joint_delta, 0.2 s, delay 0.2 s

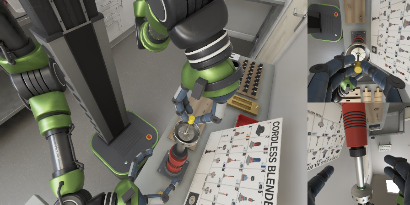R joints 27 -6 78 -90 68 -22, 462 -158 966, 14 98 -14, -99 14 0, 92, tips 0 -55 146, 12 54 147, -12 54 146. L joints -42 19 114 -26 -100 -149, 476 -69 1151, 0 0 -100, 100 2 0, 8, tips 0 12 147, 12 -15 146, -12 -12 147. Torso joints 772. Base. Camera 521 -265 1434, -38 47 -79, 78 63 0

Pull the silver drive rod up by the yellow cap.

R510471685491526688501t500500500i500500500m500500500 L500518511497474487492t500497499i500501500m500506498 B500500500
